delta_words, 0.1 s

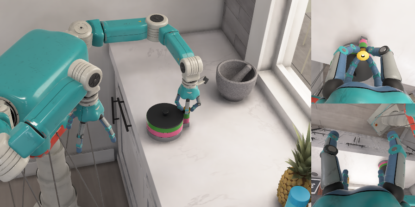R -171 923 928, 0 100 0, 35 0 94, 126, tips 0 -73 123, 72 0 123, 0 72 123, -72 0 123. L 154 1186 1337, 0 100 0, 99 0 -12, 23, tips 0 18 122, 19 0 122, 0 -19 123, -18 0 123. Base. Camera 1284, 1 66 75, 100 -2 0

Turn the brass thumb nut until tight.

R right 0 L up 1 away 1 cw 29 close 15t500492496i489500495m500511495r513500494 B500500500
